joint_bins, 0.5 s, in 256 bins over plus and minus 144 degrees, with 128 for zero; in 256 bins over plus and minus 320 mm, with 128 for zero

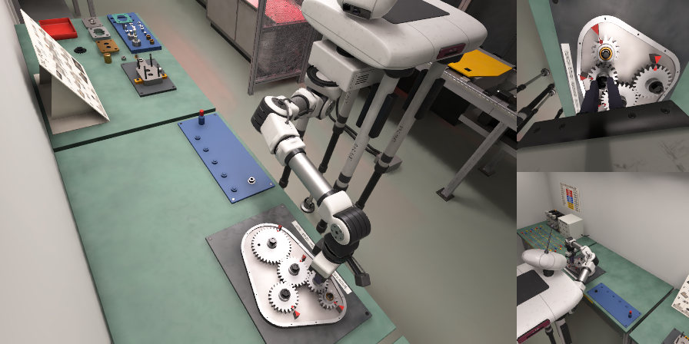R joints -17 110 -100 74 -67 86 165, 597 495 70, 0 1 -100, 97 23 0, 16. Torso joints 574. Base. Camera 1021 680 832, -45 -53 -72, -84 53 13

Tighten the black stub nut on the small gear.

128 127 129 128 127 129 118 72 128 128 128 128
